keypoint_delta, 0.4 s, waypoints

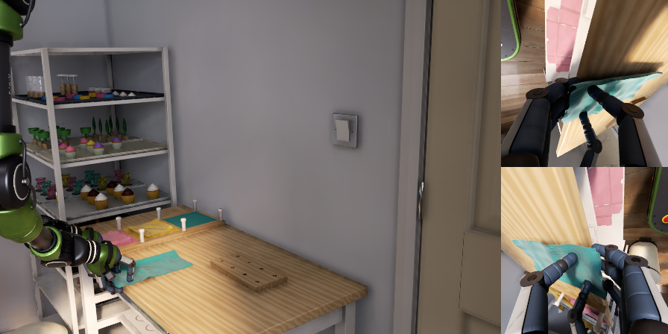R -371 597 1280, 27 83 48, -80 48 -37, 20, tips 0 -19 145, 12 18 146, -12 18 146. L -415 594 1339, 54 83 12, 58 -47 66, 10, tips 0 14 145, 12 -13 146, -12 -14 147. Base. Camera 1383, -1 21 98, 100 3 0

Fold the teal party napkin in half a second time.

R502489501483511493512493506t500509498i500493499m500493499 L501492502504499506490508491t500506501i500495500m500495500 B500500500
